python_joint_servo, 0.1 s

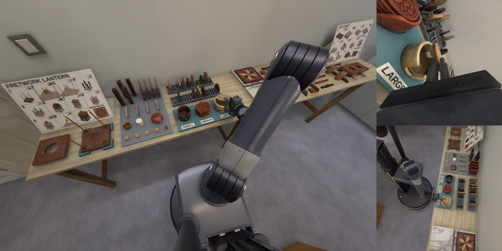R joints 44 45 112 -60 -57 -70, 512 -207 908, 93 12 -34, 34 4 94, 8. Torso joints 474. Base. Head -12 57. Camera 9 139 1486, 53 -11 -84, -20 -98 0
arm.servo_j([0.761, 0.789, 1.963, -1.046, -0.996, -1.213])
arm.gripper.move(0.008)
torso.move(0.474)
base.move(0.000, 0.000, 0.000)
head.move(-0.202, 1.001)

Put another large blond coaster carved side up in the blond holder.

arm.servo_j([0.762, 0.805, 1.962, -1.038, -1.005, -1.228])
arm.gripper.move(0.000)
